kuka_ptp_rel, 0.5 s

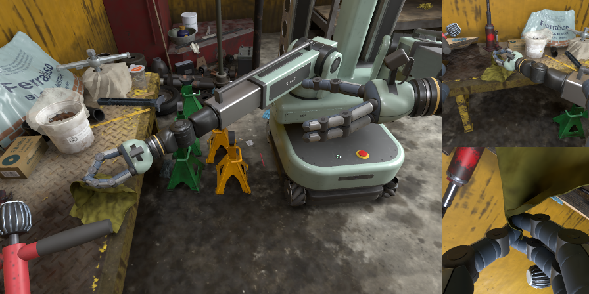R joints 55 87 138 -84 -7 -41, 489 -838 563, 47 -88 -7, 70 43 -58, 0, tips 0 -4 146, 12 5 148, -12 1 146. L joints -29 106 244 76 -81 19, 540 -370 759, -27 -95 -18, -96 28 0, 126, tips 0 75 145, 12 -74 147, -12 -74 147. Torso joints 106. Camera 916 -546 1024, -73 3 -68, 8 100 -4

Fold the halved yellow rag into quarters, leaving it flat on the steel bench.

R: PTP_REL {A1 0.24, A2 -0.18, A3 11.8, A4 -5.32, A5 -1.46, A6 6.17}
R: GRIP(0.6)
